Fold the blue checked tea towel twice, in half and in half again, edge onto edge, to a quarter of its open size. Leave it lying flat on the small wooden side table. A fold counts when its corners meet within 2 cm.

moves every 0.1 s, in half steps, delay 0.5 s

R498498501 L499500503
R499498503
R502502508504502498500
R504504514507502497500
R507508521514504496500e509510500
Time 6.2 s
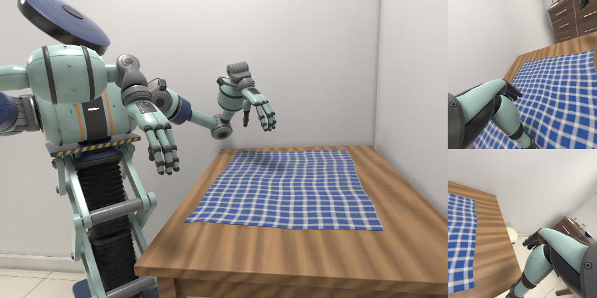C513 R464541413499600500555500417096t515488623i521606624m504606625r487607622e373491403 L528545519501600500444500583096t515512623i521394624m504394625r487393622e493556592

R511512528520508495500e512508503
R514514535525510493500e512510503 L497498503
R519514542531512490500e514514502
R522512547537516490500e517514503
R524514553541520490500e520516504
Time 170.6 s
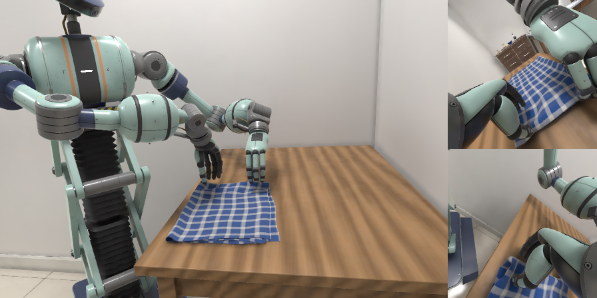C513 R483574478502599489531510595040t515519624i521574625m504574625r487574622e405512428 L520575472497599487516514598040t515481624i521426625m504426625r487426622e490544575

R505476445502534495500 L503472512
R507480439502534495500 L501472513
R509484434505534496500 L501474513
R509488428505534496500 L504474514
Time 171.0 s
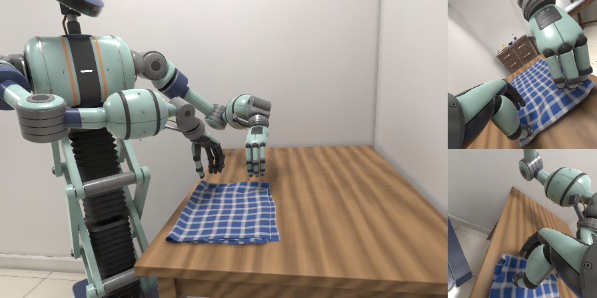C513 R484568473503599490554507584040t515519624i521574625m504574625r487574622e399511421 L520570474497599487516514598040t515481624i521426625m504426625r487426622e492542576

R512492420503534497500e480498485 L505474515
R514496415502534495500e483500488 L506474517
R516500411504534494500e488504492 L504474518
R516506411505534496500 L504476518
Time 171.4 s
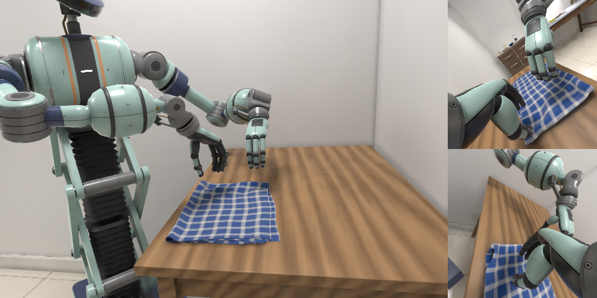C513 R486563461505600491574502567040t515519624i521574625m504574625r487574622e393509415 L521564476497599487516514598040t515481624i521426625m504426625r487426622e493540577

R514508412503534497500 L507476519
R514512412503536497500 L509476520
R515518414505536496500 L510478522
R513522419505534496500 L509480524
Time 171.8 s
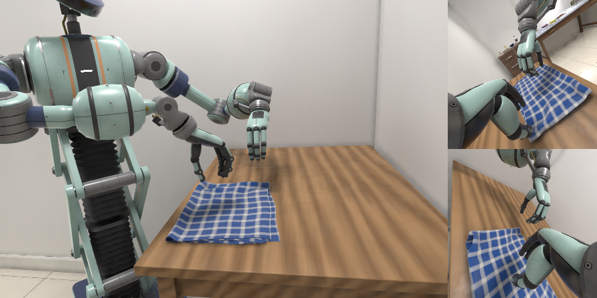C513 R489562446506600493587498549040t515519624i521574625m504574625r487574622e388508411 L522559478498599487516514598040t515481624i521426625m504426625r487426622e494537579

R510522427503534497500 L509482524
R507524435503534497500 L511482524
R502526451503530497500 L510486522
R499524465503526497500 L509488520
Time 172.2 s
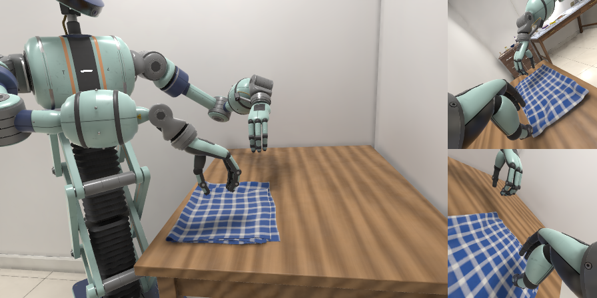C513 R494564424507600495598494521040t515519624i521574625m504574625r487574622e386509409 L524553482498599486516514598040t515481624i521426625m504426625r487426622e495535581

R497516479503520497500 L508490518
R495512489501516497500 L505492515
R497506497
R497500503 L498498505
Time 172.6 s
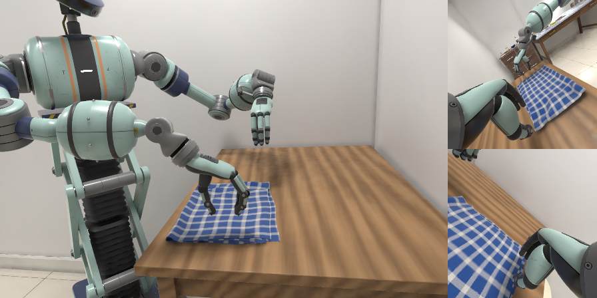C513 R498569407508600497599491495040t515519624i521574625m504574625r487574622e387512411 L527550486497599487516514598040t515481624i521426625m504426625r487426622e495533583

R496498506500500500500 L499500503498500501500
hold
hold
R495496504t501501500
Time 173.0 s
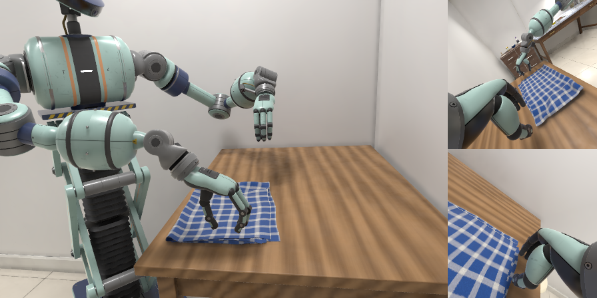C513 R498573400510599498597490480040t515519624i521574625m504574625r487574622e387515412 L529548489497599487516514598040t515481624i521426625m504426625r487426622e494533584

Rt516508501i501511500m500505502r500501500 L497498503
Rt540526493i502532497m500521503r500512501
Rt550546478i504554483m500554495r499530500
Rt536560462i504551477m501567479r496557485
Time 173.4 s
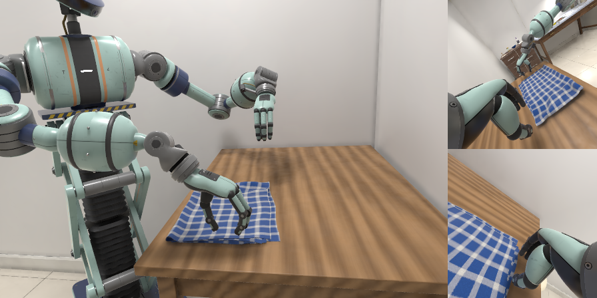C513 R498574400510599498597490478040t515519624i521574625m504574625r487574622e387515413 L529548490497599486516514598040t515481624i521426625m504426625r487426622e494533584

Rt502562455i504535476m501552475r496552480
Rt485542469i502515487r497531483
Rt489518487i501504496m500504496r499510491
Rt495501501i501497504m500489509r500503496
Rt497492510i502491509m500449522r501476513
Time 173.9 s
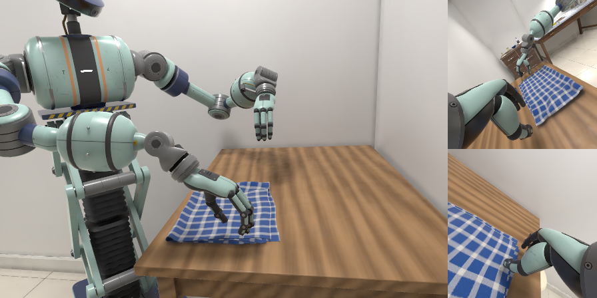C513 R498574400510599498597490478044t544534622i522596625m504589628r487582623e387515413 L529548490497599486516514598040t515481624i521426625m504426625r487426622e494533584

Rt489486515i502478517m501404499r505423511
Rt478482515i501475517m501407456r507401472
Rt475486510m500445442r505430444
Rt481494503i500492504m500486462r502476447
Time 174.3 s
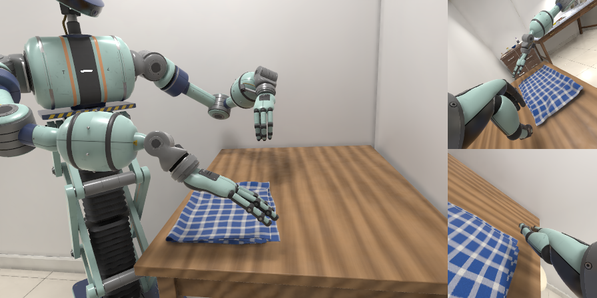C513 R498574400510599498597490478029t560601575i527641599m504651605r483638605e387515413 L529548490497599486516514598040t515481624i521426625m504426625r487426622e494533584

Rt488494501i500495502
Rt490495500m500500493
R495500503m500501495
R487514501e510504508
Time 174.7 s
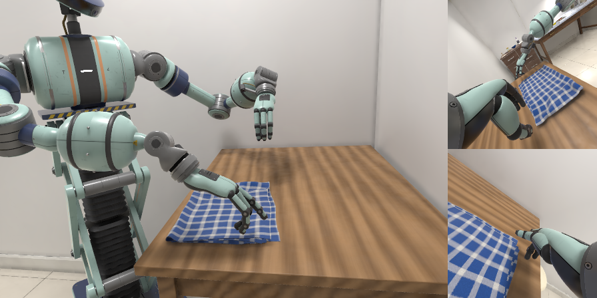C513 R498574400510599498597490478000t556589588i529625613m506571620r486585620e387515413 L529548490497599486516514598040t515481624i521426625m504426625r487426622e494533584

R480528500t499496499
R483530501t500497499
R488526503
R493512503
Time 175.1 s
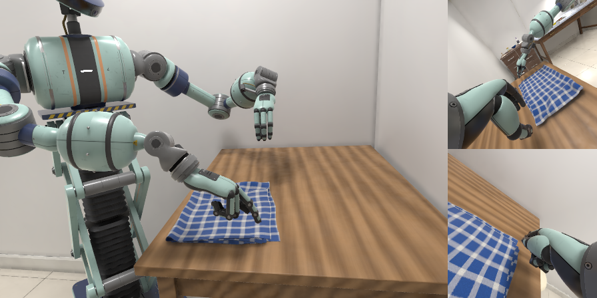C513 R498574400510599498597490478000t534589596i529611621m505539568r490538560e387515413 L529548490497599486516514598040t515481624i521426625m504426625r487426622e494533584

R494502505
hold
hold
R497506503
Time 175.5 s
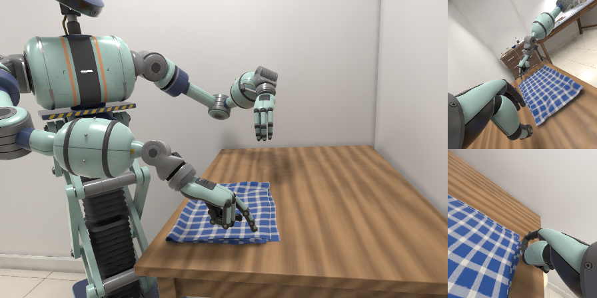C513 R496579399510599498597490478000t533580594i529610622m505540564r490538559e386517412 L529548490497599486516514598040t515481624i521426625m504426625r487426622e494533584

R497514503
hold
R496500506
hold
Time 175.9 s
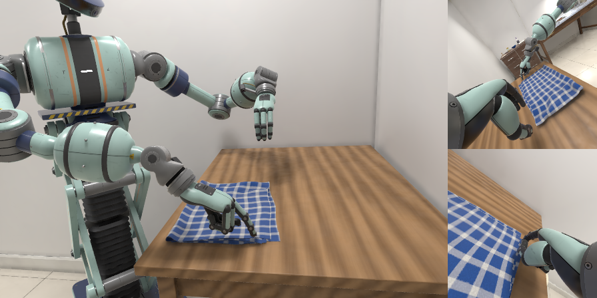C513 R496581399510599498597490478000t533578594i529610622m505540564r490538559e386518413 L529548490497599486516514598040t515481624i521426625m504426625r487426622e494533584

hold
hold
R495498504
hold
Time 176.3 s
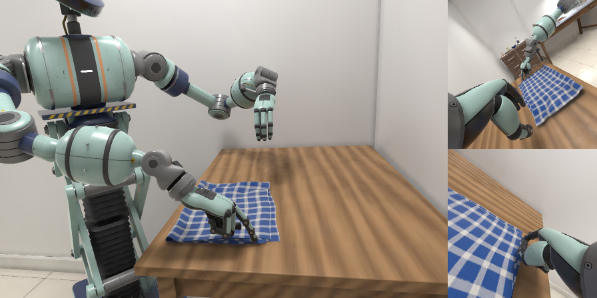C513 R496584399510599498597490478000t533578594i529610622m505540564r490538559e386519414 L529548490497599486516514598040t515481624i521426625m504426625r487426622e494533584

R495498504
hold
R496500506
hold
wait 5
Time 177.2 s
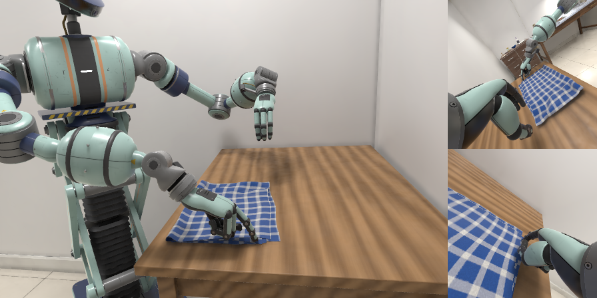C513 R496584399510599498597490478000t533578594i529610622m505540564r490538559e387519414 L529548490497599486516514598040t515481624i521426625m504426625r487426622e494533584

R495500504
hold
R498498505i500500499
R500496504
R503496505
R503498505
R503496505
R503496505
Ri501501501
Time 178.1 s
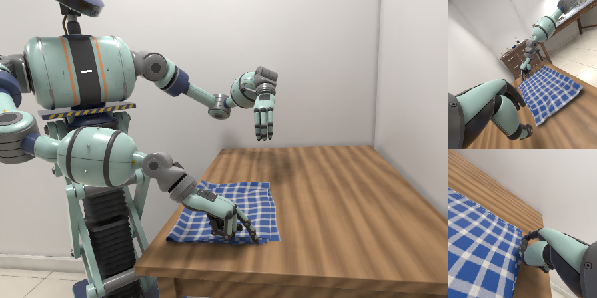C513 R496585399510599498597489478000t533578594i529610621m505540564r490538559e387519414 L529548490497599486516514598040t515481624i521426625m504426625r487426622e494533584

hold
hold
R494496505i500499500
R494496505
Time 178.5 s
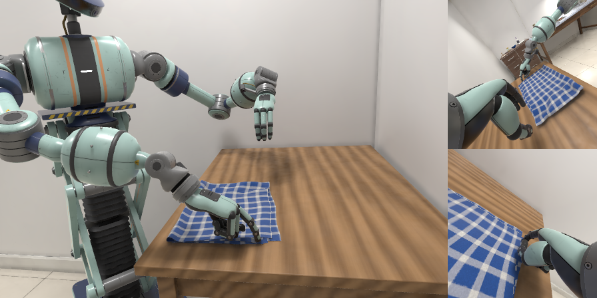C513 R498585399510599498597490478000t533578594i529610621m505540564r490538559e389519416 L529548490497599486516514598040t515481624i521426625m504426625r487426622e494533584

Lt508496501i500493500m500498501
Lt532480497i502472498m500485503r500492501
Ri499499500 Lt549460483i504451488m500462501r499475501
Lt544443466i505446477m500434484r496446489
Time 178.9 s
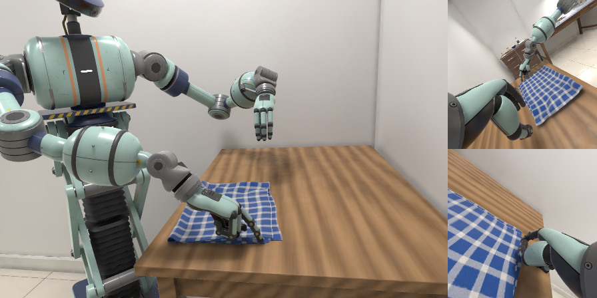C513 R499585399510599498597489478000t533578594i529610621m505540564r490538559e390519416 L529548490497599486516514598040t515481624i521426625m504426625r487426622e494533584

Lt514437456m501445480r496444479
Lt489452465i502483486r497460477
Lt488476481i501493494r499484487
Ri500499501 Lt491493496i501499499m500501501r499495495
Lt496504506i501508507m500532516r500514511
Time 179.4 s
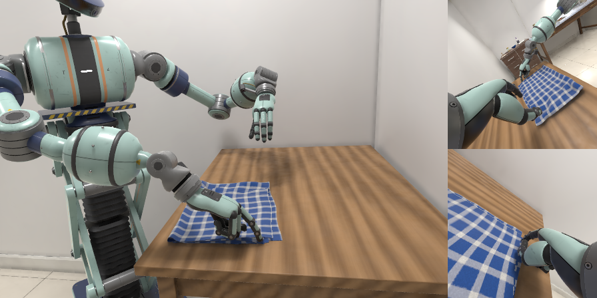C513 R499585399510599498597489478000t533578594i529610621m505540564r490538559e390519416 L529548490497599486516514598045t547463621i523397623m504409629r487416623e494533584

Lt491512514i502515513m500586506r504565519
Lt484518517i502520515m501599463r507600488
Lt479519514i501522513m501566439r506583446
Lt483511505
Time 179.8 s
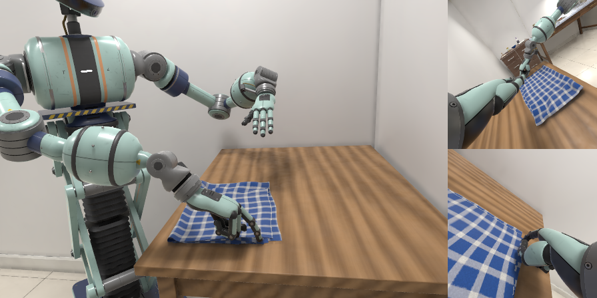C513 R499585399510599498597489478000t533578594i529610621m505540564r490538559e390519416 L529548490497599486516514598027t560398575i527359601m505354609r483358601e494533584

Lt491505501
Lt497503501m500500495
Ri500500499 L496498502t500502501r500499495
R494492505 L500502485t500502500
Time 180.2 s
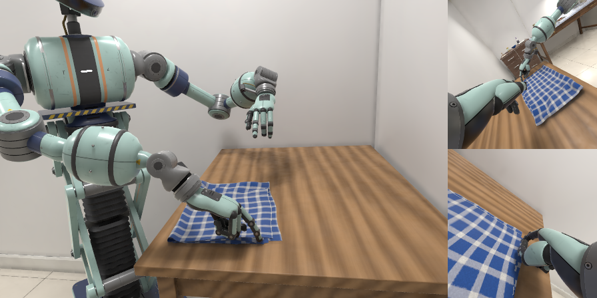C513 R499584399510599498597489478000t533578594i529609622m505540564r490538559e390519416 L529548490497599486516514598000t550409589i529374613m505440614r487425618e494533584

R494486505 L503506459
R494484505 L507510435
R492484506 L507514420t499500500
R492486506 L507516411497500499500
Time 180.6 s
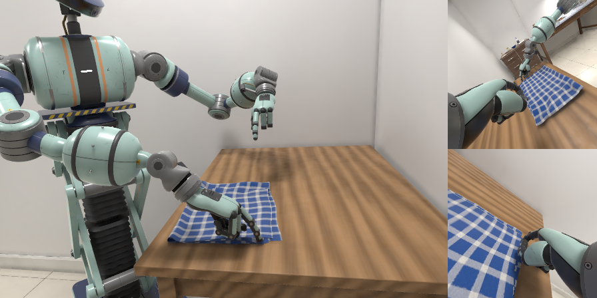C513 R499584399510599498597489478000t533578594i529609622m505540564r490538559e390519416 L529548490497599486516514598000t533420594i529390621m506460565r490464562e494533584

R492486506 L508518402e525522387
R490488507 L508520402496500500500
R489490505 L506522398
R487494506 L506526398
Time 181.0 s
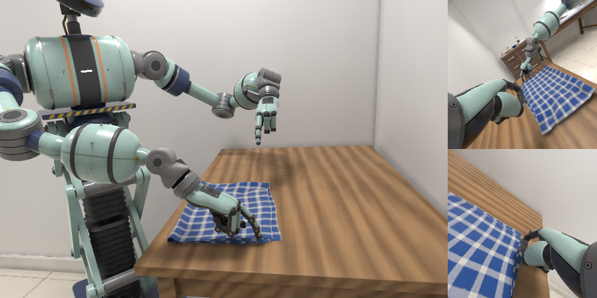C513 R498583399510599498597490478000t533578594i529609621m505540564r490538559e389518415 L530550479497599486516514598000t533422594i529390621m506460564r490463558e499531579

R489496505 L502530400495502498500
R490498507 L500534403
R491498509 L500540403
R490500507 L498548410496502500500
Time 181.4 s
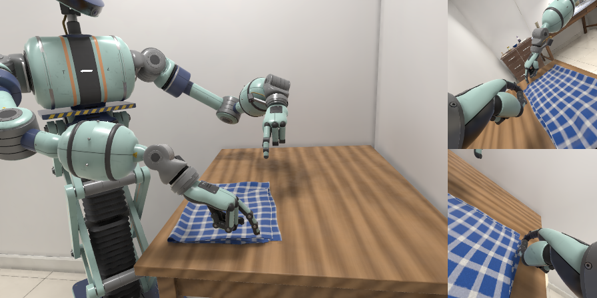C513 R497580399510599498597489478000t533578594i529609621m505540564r490538559e388517414 L533555458496599485516515597000t532422594i529390621m506460564r490463558e504534561

R489502505 L495556418
R489502505 L493558437495500498500
R492502506498500501500 L492556458493500499500
R492504506 L494548478
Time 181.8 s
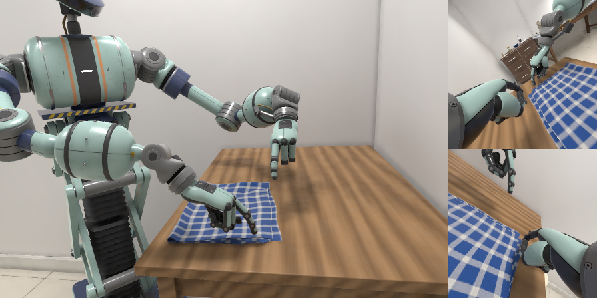C513 R496580399510599498597489478000t533578594i529609621m505540564r490538559e386518413 L535562436496599484517517597000t532422594i529390621m506460564r490463558e504537540

R494506507 L494540492497502499500
L496524500
L496508502498500501500
hold
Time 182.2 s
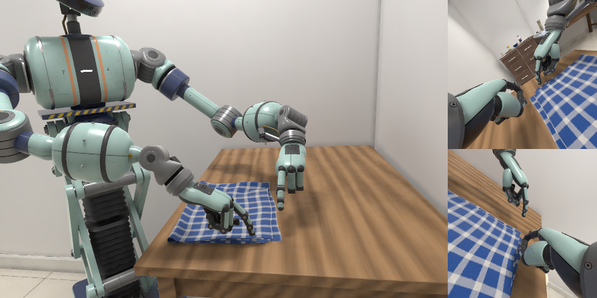C513 R495581399510599498597490478000t533578594i529609621m505540564r490538559e385518412 L535575420496598481518519596000t532422594i529390621m506460564r490463558e500538522

hold
hold
hold
hold
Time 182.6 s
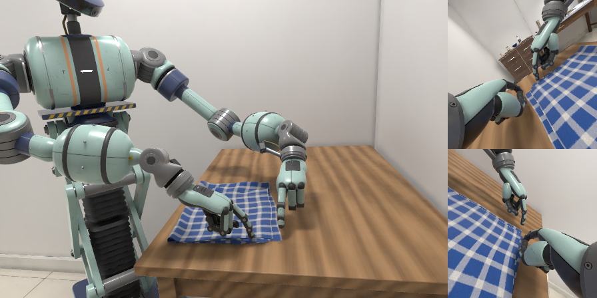C513 R495583399510599497597490478000t533578594i529609621m505540564r490538559e385519413 L534582417496598480519521596000t532422594i529390621m506460564r490463558e498540518

L497496503
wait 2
R494502505 L490504498
R494506505 L486510493
R495508504 L489514494
R496506506 L496512500
L497508503
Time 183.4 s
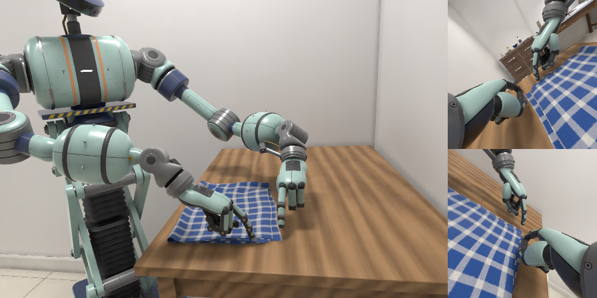C513 R495582399510599497597490478000t533578594i529609621m505540564r490538559e385519413 L534582417495598479519521596000t532422594i529390621m506460564r490463558e498540518

hold
Ri500500501
R495498504
hold
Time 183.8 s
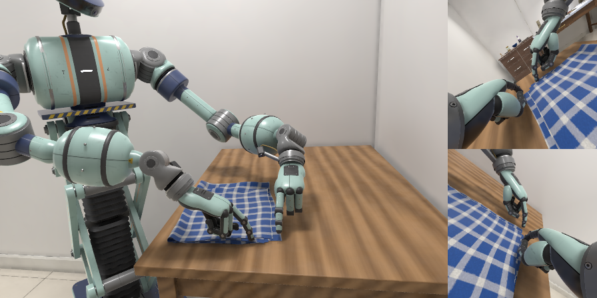C513 R494584399510599497597490478000t533578594i529609621m505540564r490538559e385520413 L533585416495598479519521596000t532422594i529390621m506460564r490463558e497541517

L496498502
R495500504 L496500502
hold
L499500503
R495500504 L499500503
L496500502
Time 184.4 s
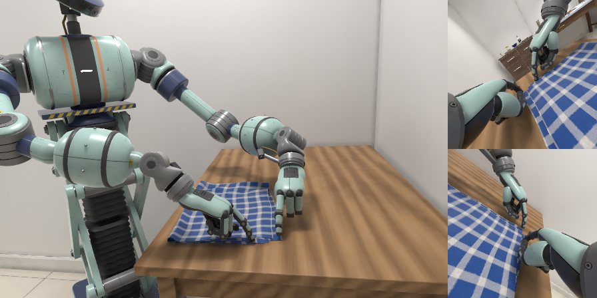C513 R494584399510599497597490478000t533578594i529610622m505540564r490538559e385520413 L533586416495598479519521596000t532422594i529390621m506460564r490463558e496541517

R496500506 L496502502
Ri500500499
hold
hold
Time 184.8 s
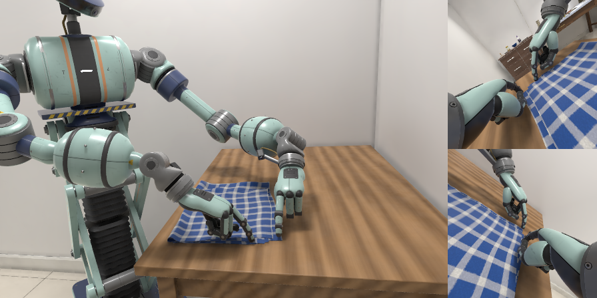C513 R494585399510599497597489478000t533578594i529610622m505540564r490538559e385520413 L533586415495598479519521596000t532422594i529390621m506460564r490463558e496541517

hold
Ri500500501
hold
L498500505
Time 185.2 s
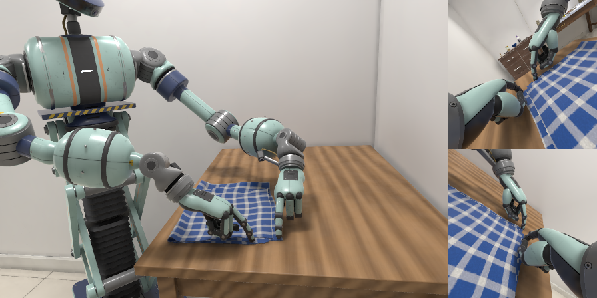C513 R495585399511599497597489478000t533578594i529610621m505540564r490538559e385520413 L532587415495598479519521596000t532422594i529390621m506460564r490463558e496541516

L499504507
L500504504
Ri500499500 L499504503
Li500502501
R495500504
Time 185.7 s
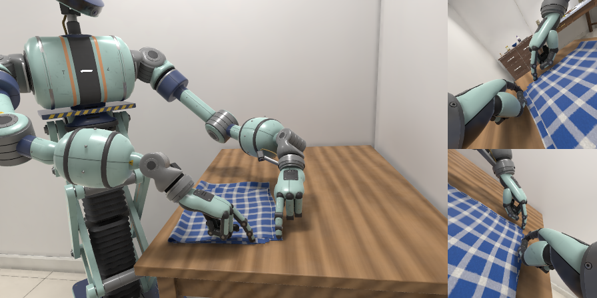C513 R495585399510599497597489478000t533578594i529611621m505540564r490538559e385520413 L533587415495598479519521596000t532422594i529390621m506460564r490463558e496541516

L497502503
Ri500498501 Li499503501
L496504502
hold
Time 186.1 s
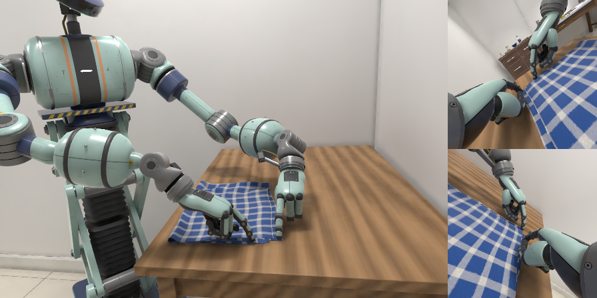C513 R494585399510599497597489478000t533578594i529611621m505540564r490538559e385520413 L533588415495598479519522596000t532422594i529388621m506460564r490463558e496541516

L497502503i499503502
Li500503502
L497504503
Ri500497501 Li500504501
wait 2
Li499504501
hold
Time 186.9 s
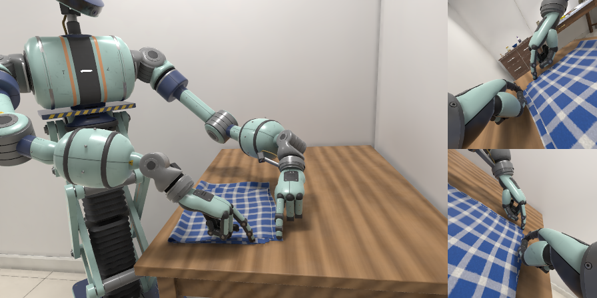C513 R494585399510599497597489478000t533578594i529611621m505540564r490538559e385520413 L533588415495597478519522596000t532422594i529389621m506460564r490463558e495542516

Li499505502
hold
Li500505502
R498502505
R501502506
R503500507 Li500505502
R503500507
R503500507
R503500507
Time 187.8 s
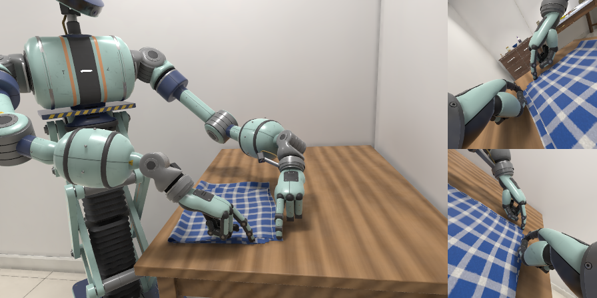C513 R494585399511599497597489478000t533578594i529610621m505540564r490538559e385520413 L533588415495597478519522596000t532422594i529390621m506460564r490463558e495542516

R503498507
Ri501500500 Li500506502
L498506505
R496500506i501501500
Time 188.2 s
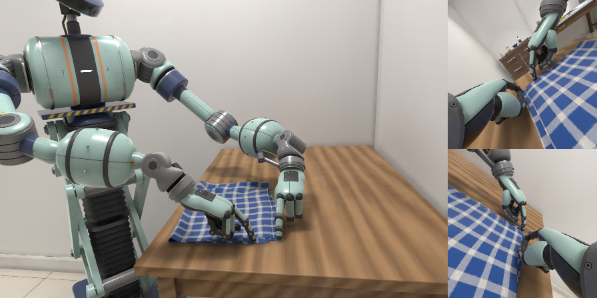C513 R495585399511599497597489478000t533578594i529609622m505540564r490538559e386520414 L533588415495597478519522596000t532422594i529390621m506460564r490463558e495542516

hold
hold
Li499506502
R499500507
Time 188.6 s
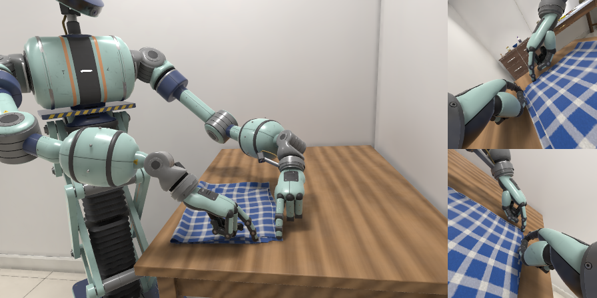C513 R497585400511599497597489478000t533578594i529609622m505540564r490538559e387520415 L533588415495597478519523596000t532422594i529390621m506460564r490463558e495542516

hold
R502500508
R504500509
R504498509501500502500i499500500
R504498509
R503500507
R502498508
R500498509
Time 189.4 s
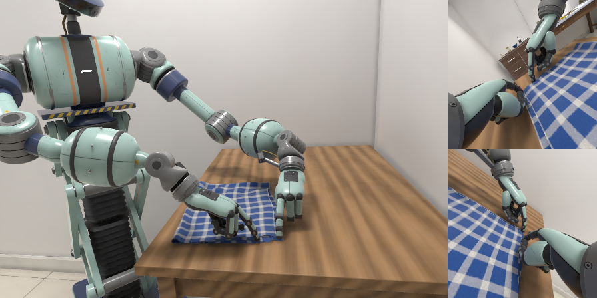C513 R497585400511599497597489478000t533578594i529610622m505540564r490538559e388520416 L533588415495597478519523596000t532422594i529390621m506460564r490463558e495542516

hold
Ri501500500
hold
hold
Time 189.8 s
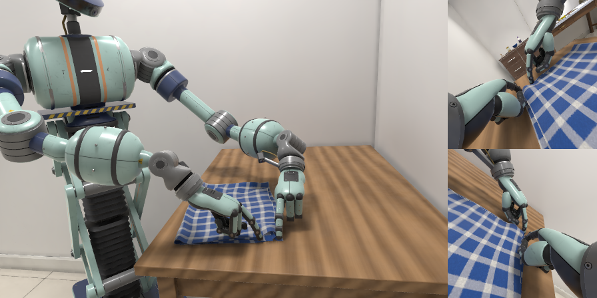C513 R499585401510599498597489478000t533578594i528610622m505540564r490538559e390520417 L533588415495597478519523596000t532422594i529390621m506460564r490463558e495542516

L498502505505500497500i500507502
Ri501500499 L498498505
L499492507505498497500
Ri501500500 L501486506
L504480505i499502501
L508472503i500499500
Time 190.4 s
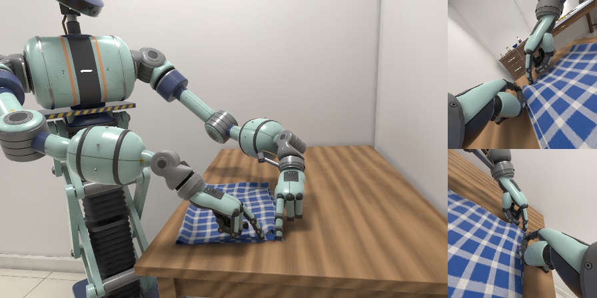C513 R500585401510599498597489477000t533578594i528610621m505540564r490538559e391520418 L533588415495597478519523596000t532422594i529390621m506460564r490463558e495542516

L505478502i500495499
Ri500499501 Li500495498
Ri500498501
hold
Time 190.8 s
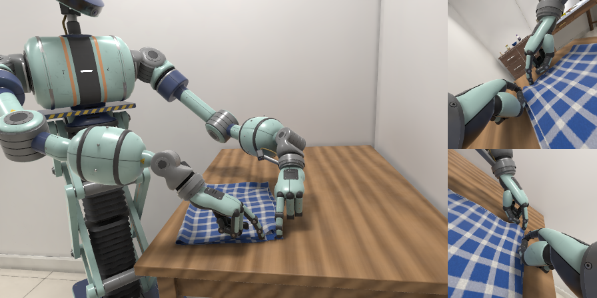C513 R500585401510599498597490477000t533578594i529611620m505540564r490538559e391520418 L533586416496598481518520596000t532422594i529395623m506460564r490463558e496541517

hold
R495498503
R494498501
R493498499
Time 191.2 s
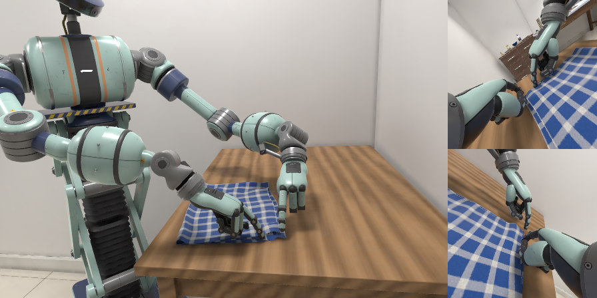C513 R500585401510599498597489478000t533578594i529611621m505540564r490538559e391520418 L534583416496598481519519596000t532422594i529392622m506460564r490463558e497540516

R492498497
R492498497i499498500
R492498497
R492498502i498499500
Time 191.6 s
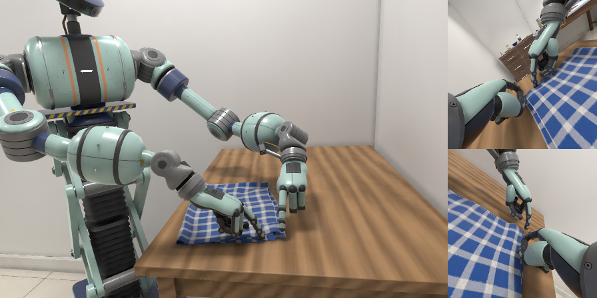C513 R500585401510599498597489478000t533578594i530610621m505540564r490538559e391520418 L534583416496598481519519596000t532422594i528390621m506460564r490463558e497540516

hold
hold
R494490507 L501498506
R497482508 L503498507
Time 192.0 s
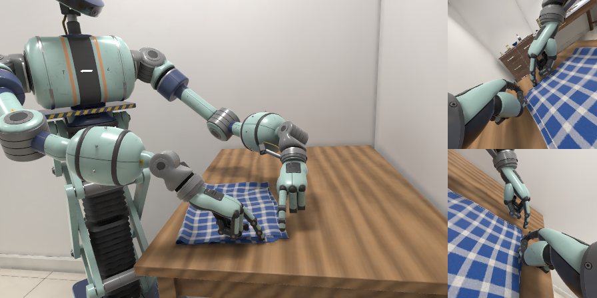C513 R500585399510599498597489478000t533578594i530610621m505540564r490538559e391519418 L534583416496598481519519596000t532422594i528390621m506460564r490463558e497540516

R501478511 L503500507
R500482515i501500500 L503500505
R500488515 L503502505
R502494514i501501500 L502502504
R502498514 L500504504
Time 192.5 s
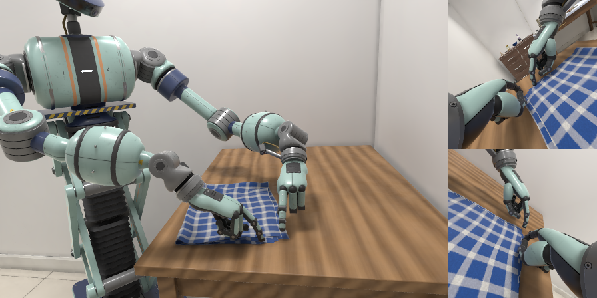C513 R499584399510599498597490478000t533578594i528610621m505540564r490538559e391519417 L535583416496598481519519596000t532422594i528390621m506460564r490463558e497540516

R500502513 L500506504
R498506510 L498508505
R496508511 L497506503
R495504509
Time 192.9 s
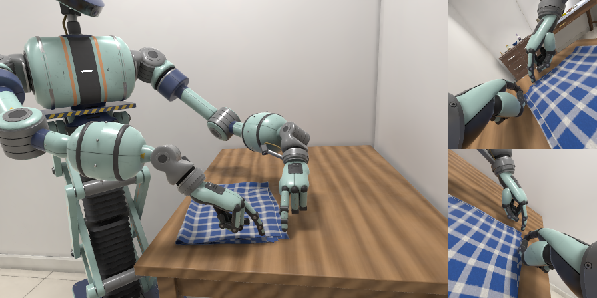C513 R501582400510599498597490478000t533578594i529609621m505540564r490538559e391518417 L536584416496598481519519596000t532422594i528390621m506460564r490463558e498539516

L497498503
hold
hold
L498498505
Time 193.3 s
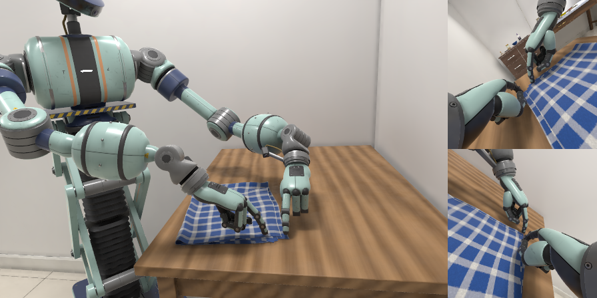C513 R502583402510599498597490478000t533578594i529610621m505540564r490538559e393519419 L536585416496598481519519596000t532422594i528390621m506460564r490463558e497539516

L497502503
L497504503
hold
L497500503
L496502502
